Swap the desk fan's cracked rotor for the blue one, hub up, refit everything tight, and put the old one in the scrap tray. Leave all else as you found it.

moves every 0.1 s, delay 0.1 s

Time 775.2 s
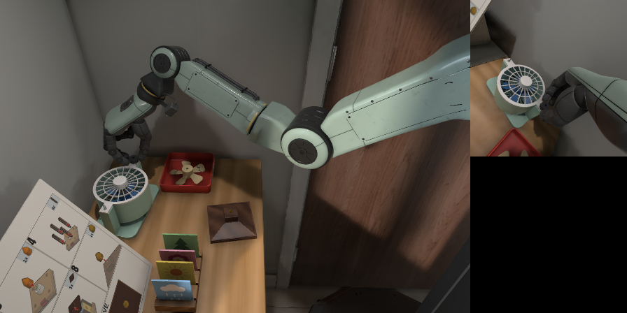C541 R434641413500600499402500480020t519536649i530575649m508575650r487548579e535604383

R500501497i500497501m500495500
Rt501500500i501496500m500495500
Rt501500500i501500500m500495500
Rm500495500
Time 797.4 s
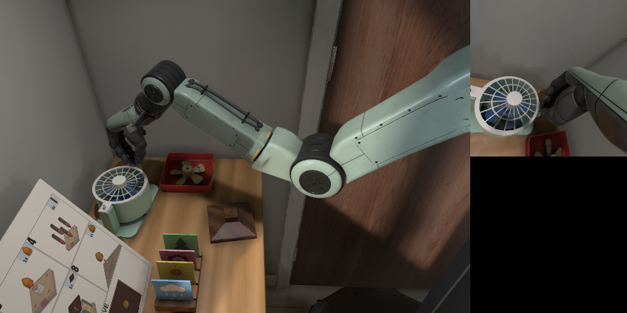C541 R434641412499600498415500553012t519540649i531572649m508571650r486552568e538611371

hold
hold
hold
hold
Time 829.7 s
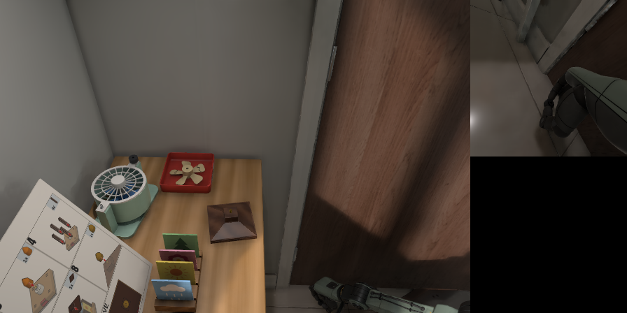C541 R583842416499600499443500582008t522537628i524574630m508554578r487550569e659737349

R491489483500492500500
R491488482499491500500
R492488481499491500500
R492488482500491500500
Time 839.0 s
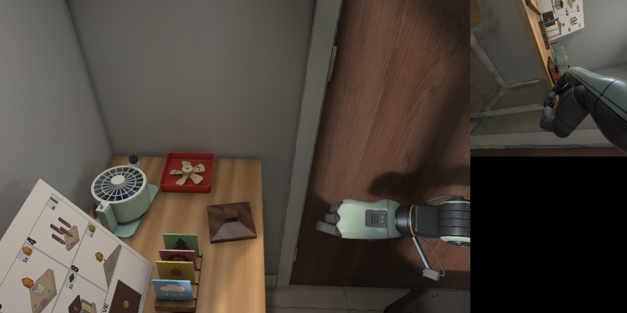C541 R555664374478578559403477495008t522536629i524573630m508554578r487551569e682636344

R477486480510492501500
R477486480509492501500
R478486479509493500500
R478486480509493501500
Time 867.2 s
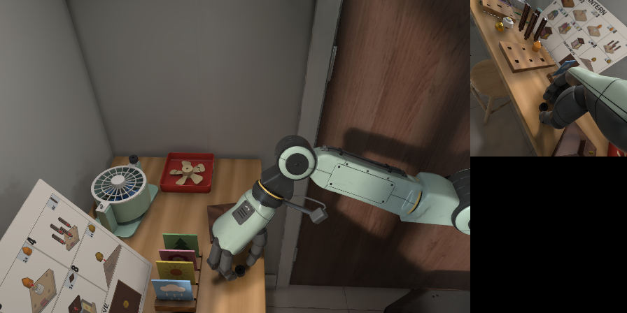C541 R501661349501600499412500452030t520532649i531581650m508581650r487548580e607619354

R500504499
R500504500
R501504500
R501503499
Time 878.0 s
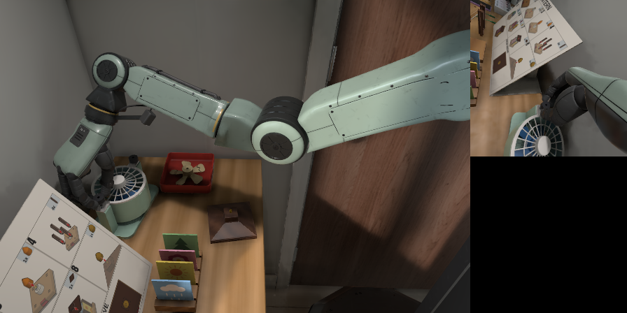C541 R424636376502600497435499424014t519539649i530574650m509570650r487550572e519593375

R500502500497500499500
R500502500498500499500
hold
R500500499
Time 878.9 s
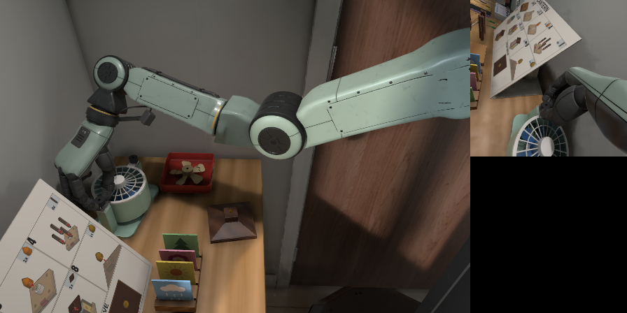C541 R424638376504600492435497424014t519539649i530574650m509570650r487550572e518592376

hold
R500501500
hold
R501501501
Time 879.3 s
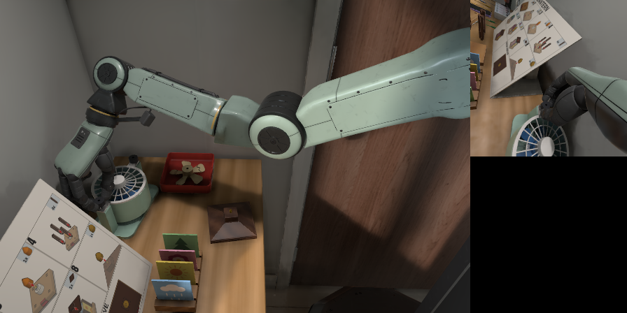C541 R424638376504600492435497424014t519539649i530574650m509570650r487550572e518592376

hold
R500501500
R499502499
hold
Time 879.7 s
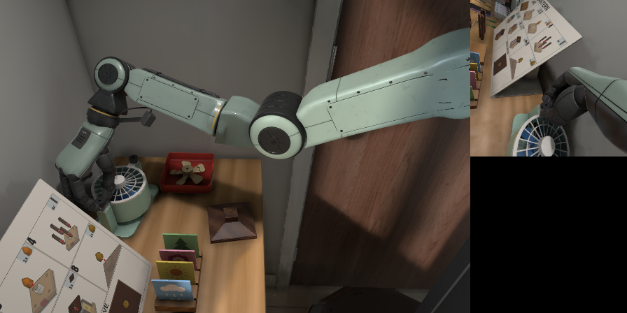C541 R424639376504600492435497424014t519539649i530574650m509570650r487550572e518592377

R500501499
hold
hold
R500501499
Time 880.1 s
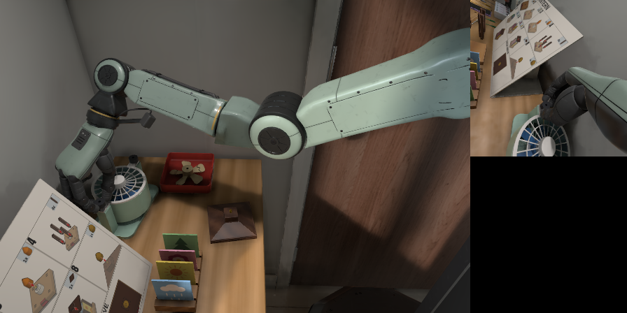C541 R424639376504600492435497424014t519539649i530574650m509570650r487550572e518592376

hold
R500500500
hold
hold
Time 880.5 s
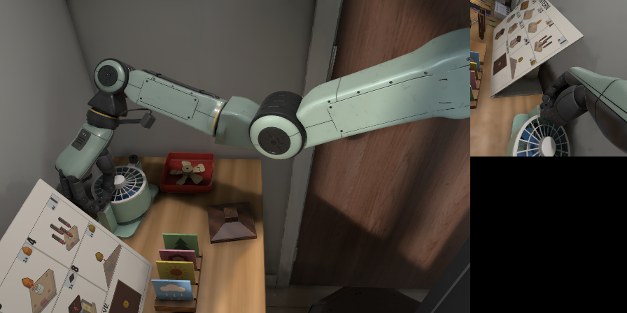C541 R424639376504600492435497424014t519539649i530574650m508570649r487550572e518592376

hold
hold
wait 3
R501501500
R501502500
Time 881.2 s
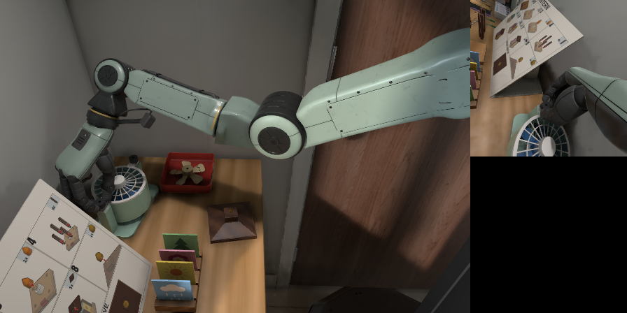C541 R424639376504600492435497424014t519539649i530574650m508570649r487550572e518592376

R500502500
R500502500
hold
hold
R500501500
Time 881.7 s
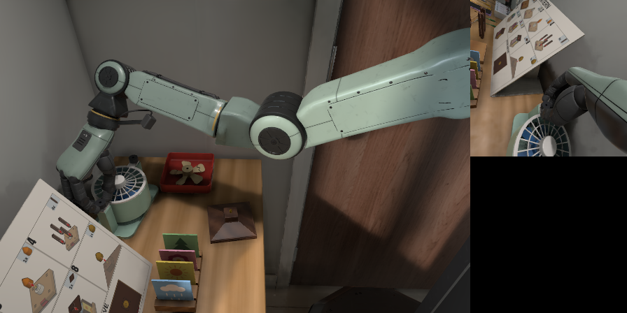C541 R424640376504600492435497424014t519539649i530574650m508570649r487550572e518592376

hold
R500500500
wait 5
Ri500496499
R500500500500502500500
R500500500500505500500r500501499
R501500499500507500500
R501500500500508500500t502505499
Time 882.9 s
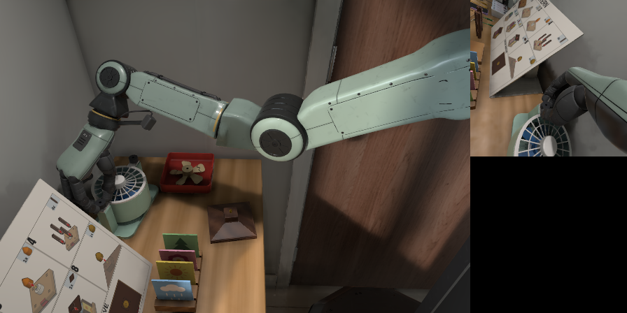C541 R424640376504600492432497427014t519539649i531574650m509570649r487550572e519593376

R500500500500510500500
R500500500500511500500
R501500500500512500500
R501500500500513500500
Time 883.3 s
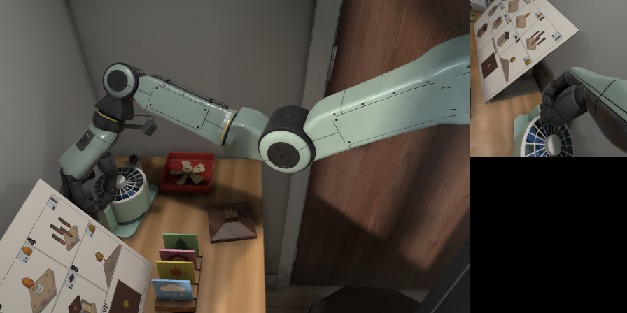C541 R424640376503600492422497438014t519539649i531574650m509570650r487550572e523599374

R501501499500514500500
R501500499500514500500
R501500500500515500500
R501501499501515500500
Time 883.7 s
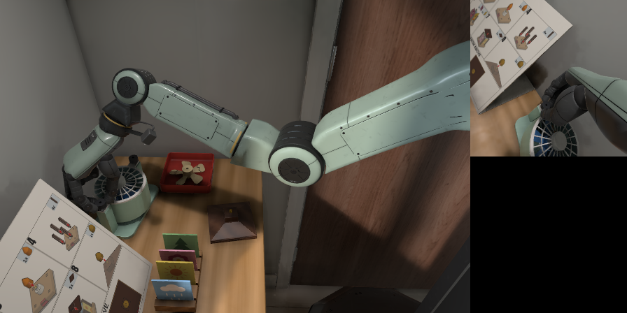C541 R425640376501600491410497456014t519539649i531574650m509571650r487550572e528605371

R500500499501516500500
R501500499500516500500
R501501499500516500500
R500501499500517500500
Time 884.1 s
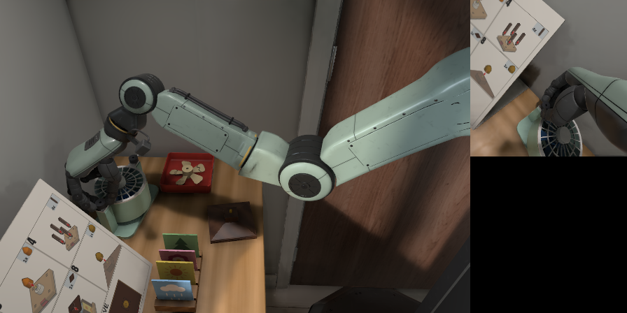C541 R425640375499600491402497479014t519539649i531574650m509571650r487550572e532611367

R501500499500517500500
R500500499501517500500
R500501499501517500500
R501500499500517500500
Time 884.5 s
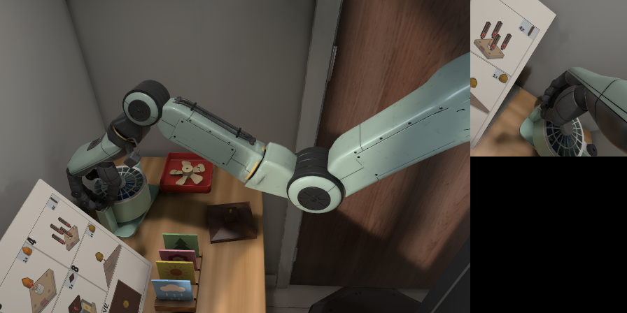C541 R425640375496600492400497505014t519539649i531573650m509570650r487550572e535614363

R500500499500516500500
R500500499500516500500
R500500499500516500500
R500501499500515499500
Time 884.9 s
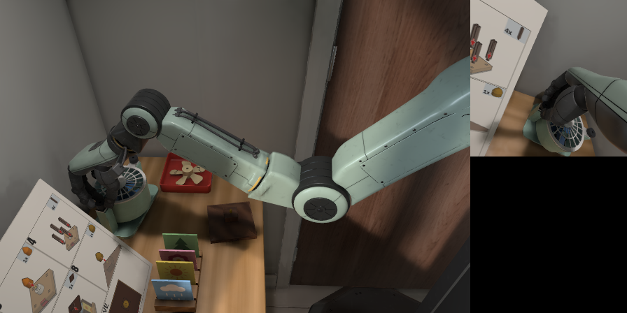C541 R425640375494600493405497530014t519539649i531573650m509570650r487550572e537616359

R500501499501514499500
R500500499501514500500
R500500499500513500500
R500501499500512500500
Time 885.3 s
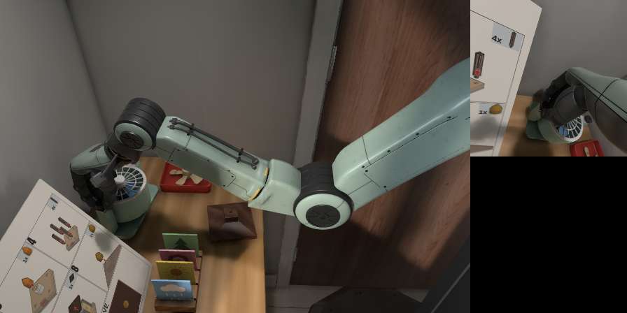C541 R425640375493600494414497551014t519539649i531573650m509570649r487550572e536616356

R500501499500511500500
R500500499500509499500
R499500499500508499500
R499501499500507500500
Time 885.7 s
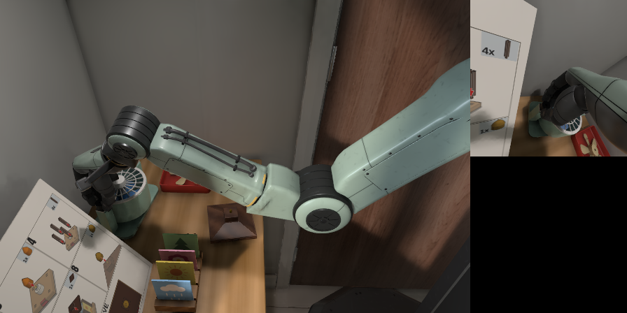C541 R425640374492600495424497565014t519539649i531573650m509570650r487550572e535615353

R500500499501505500500
hold
hold
Rt502504499i499498499
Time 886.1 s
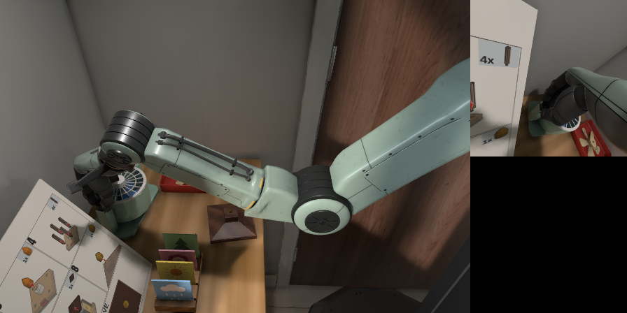C541 R425640374492600497429497570014t519539649i531573650m509570650r487550572e534615352

Rt501501500i500499500m500499500
Rt500499500i500501500m500501500
hold
Rt500499500i500501500m500502500
Rt500499500i500501500
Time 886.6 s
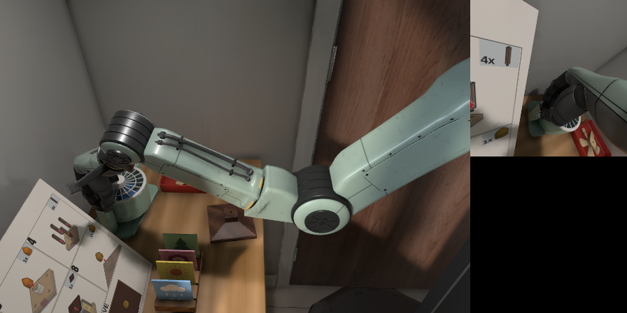C541 R425640374492600497429497570017t518537649i531575650m509572650r487550572e534615352

Rt500496500i500504500m500504500
Rt501495500i500505500m500507500r500499503
Ri500503500r500498505
Rt501499500r500499506
Rr500499505
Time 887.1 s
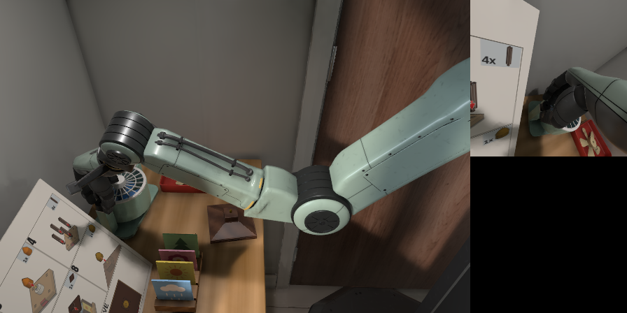C541 R425640374492600497429497570027t519533649i531579650m509579650r487549575e534615352

hold
hold
hold
R500500500500493500500
R500500500501485500500
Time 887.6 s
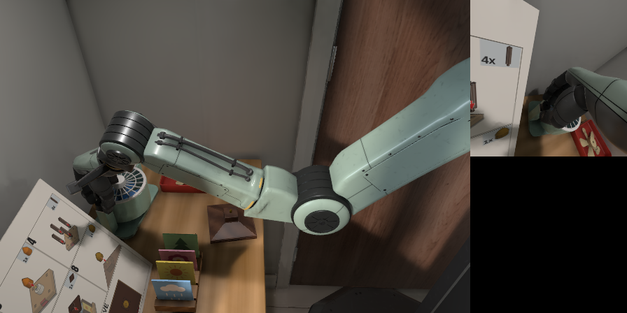C541 R425640374492600497429497570027t519533649i531579650m509579650r487548579e534615352

R500500501501480501500
R501500501501476501500
R501501501502473501500
R500500501502470501500
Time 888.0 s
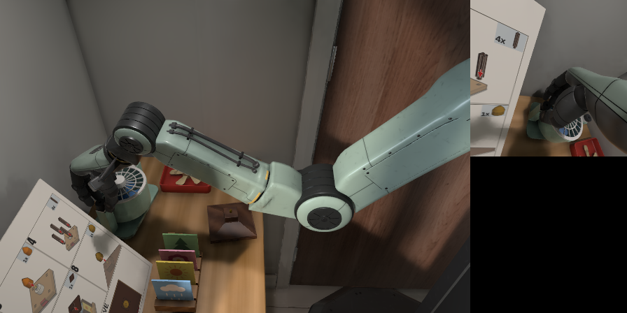C541 R425640374493600496412495546027t519533649i531579650m509579650r487548579e537617356

R500499501502468501500
R499499501502466501500
R499500500502465501500
R500500500501466501500
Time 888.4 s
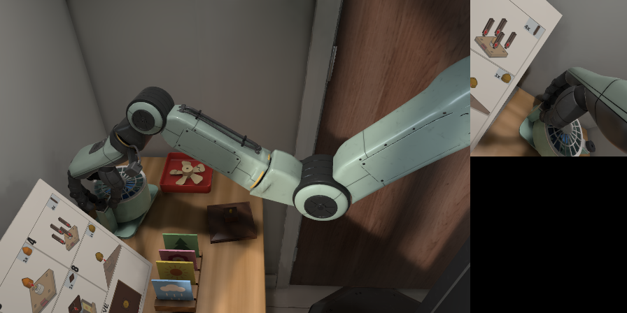C541 R425640375493600497400493499027t519533649i531579650m509579650r487548579e537616362

R500499501501467501500
R499499502502469501500
R499500502502472500500t496500499
R499500502501474499500
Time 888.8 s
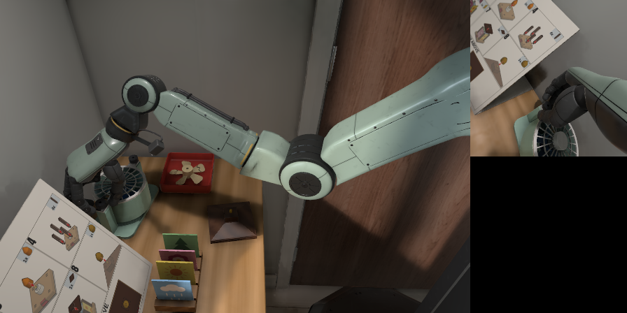C541 R425640375493600497413493451027t523533649i531579650m509579650r487548579e531609369

R498500500502478496500t498499500
R498500500502483493500
R499499499501491494500
R500499500501497498500t501500500
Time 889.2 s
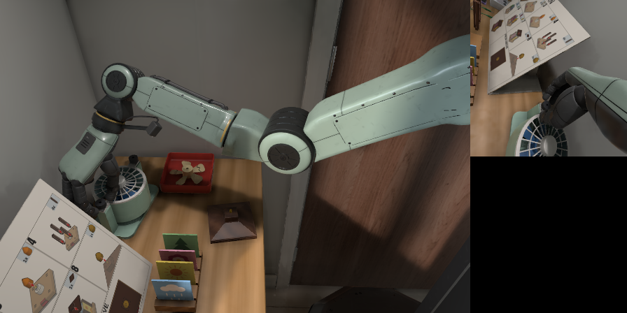C541 R425640376500600499435499424027t519533648i531579650m509579650r487548579e521597374

hold
hold
Rt500501500i500496499m500498500
R500500499t500505500i500493499m500495500
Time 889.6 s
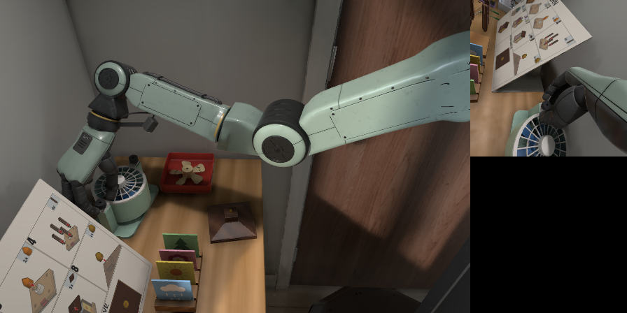C541 R425640376501600500437501423027t520533649i531579650m509579650r487548579e519595374

Ri500494500
Rt500504500i500496500m500495500
R501500500t500504500i500501500m500495500
Rt500504500m500495500
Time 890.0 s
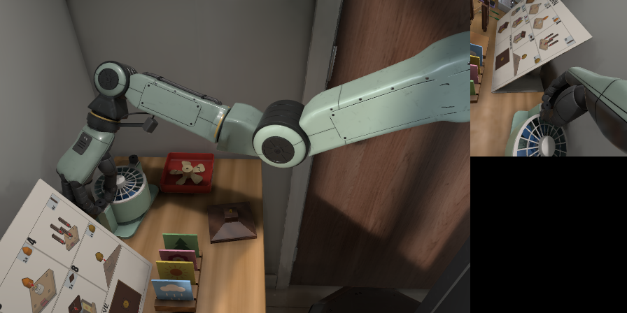C541 R425640376501600500437501423017t520537649i531574650m509574650r487548579e519595374

Rt500499500i499498500m500499500
Rt500503499i499495499m499498498r500500499
Rr500500497
Rt500504499i500497499r500500496
hold
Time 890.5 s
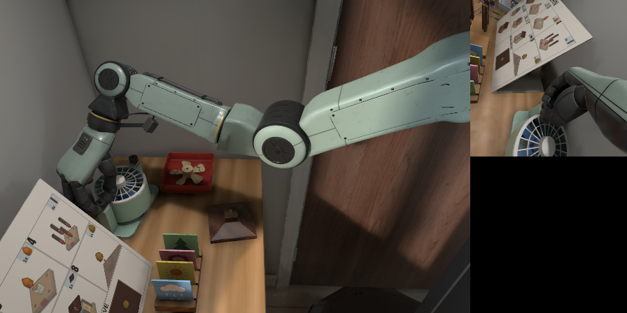C541 R425640375502600500437501423015t519539648i531573650m508572649r487548577e520595374

Rt501503500m500498500r500501497
hold
Rt501502499r500501498
hold
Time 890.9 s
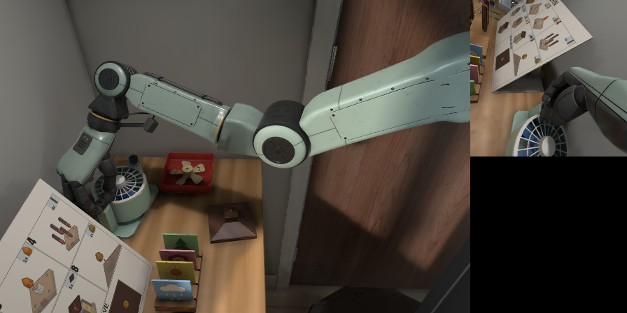C541 R425640376501600500437501423015t520539649i531573650m508573650r487549573e520595374

R500500500500501500500
R500500500500505500500
R500500500500509500500
R501500500500513500500
R501500500500516500500
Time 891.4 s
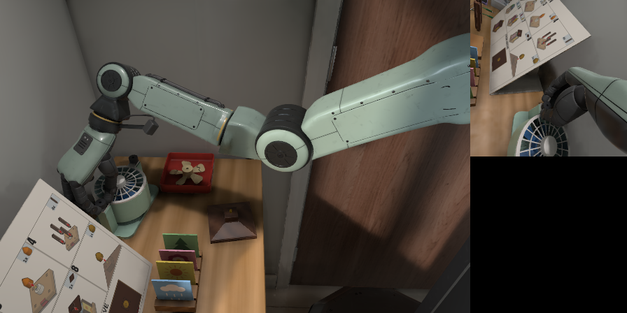C541 R425640375501600499431501428015t520538648i531573650m508572650r487550573e521597373

R500500500500518500500
R500500500500519500500
R501500500500521500500t500504499
R501500500500523500500m500498499r500500499
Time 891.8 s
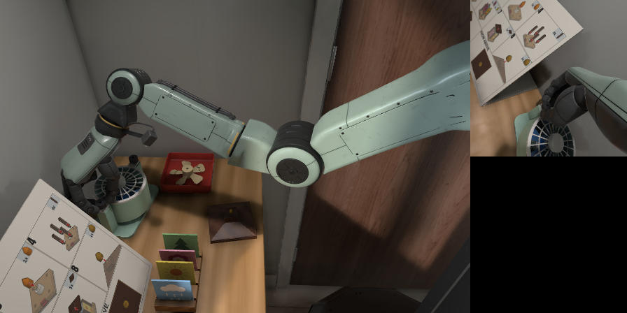C541 R425640375501600499414501449015t520538648i531573650m508572650r487550573e526605370

R500500500500524500500
R500500500500524500500i499497499r500501499
R501500500500525500500
R500500500501525500500
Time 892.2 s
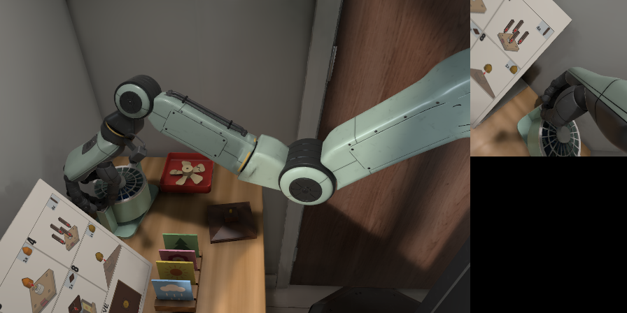C541 R425640375501600498401500483015t519539648i531573650m508572650r487550572e532611365

R500500500501525500500r500500499
R500500500500525500500
R500500500500524500500
R501500500500523500500
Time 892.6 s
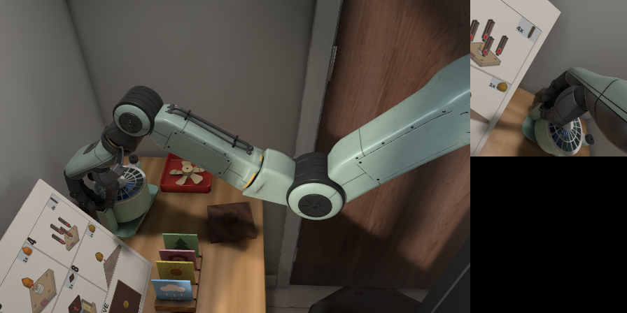C541 R425640374500600497402500522015t519539648i531573650m508572650r487550571e534614359

R500500499500522500500
R500500500500521500500
R500500500500518500500
R500499500500516499500
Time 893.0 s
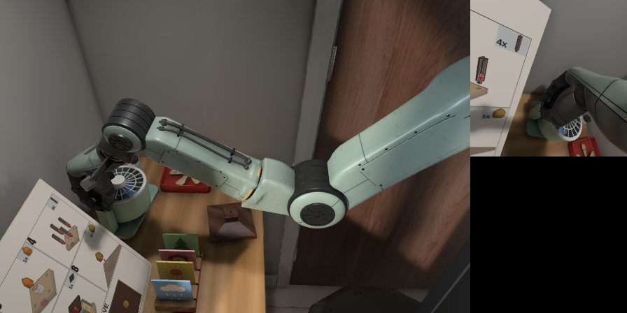C541 R425640374498600497416500554015t519539648i531573650m508572650r487550571e533614354

R500499499500514499500t501503500
R500500500501511500500i499498500r500500501
R501500500501506500500m500499500
Rr500499502
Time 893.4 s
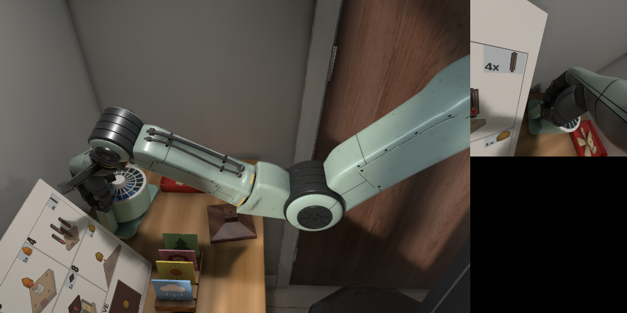C541 R424640374498600497429501571015t519538649i531573650m508572650r487550571e531612352

R500500500t500503499
hold
Rt500502499i500498499
Rt500501500i500499500m500499500
Rt500500501i500501500m500501500
Rt500499500
Ri500501500m500502500
Rt500499500i500502500
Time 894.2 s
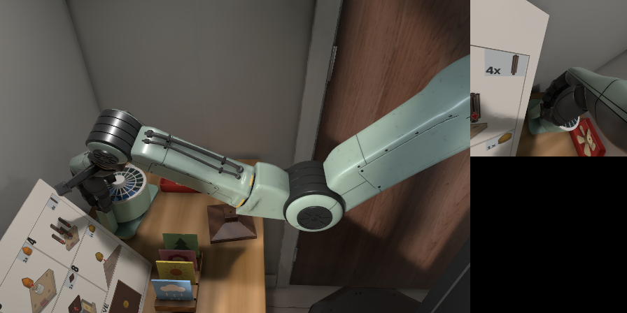C541 R425640374498600498430501572017t519537649i531575650m508573650r487549573e530612351

Rt500497500i500504500m500503500
Rt500495500i500505500m500506500r500500502
Rt500497500m500505500r500499504
Ri500501500r500499505
hold
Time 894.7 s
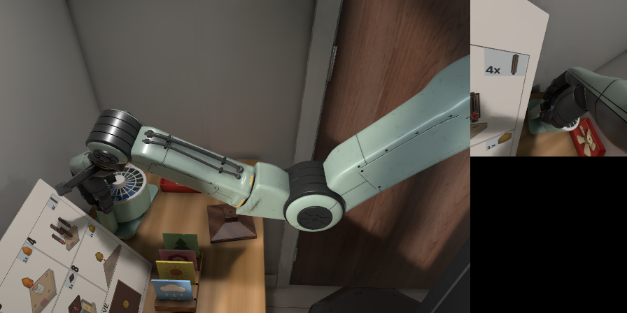C541 R425640374498600497430501572027t519533649i531580650m508579650r487549575e530612351

Rr500500503
hold
hold
R500500500500493500500
R500500500500485500500
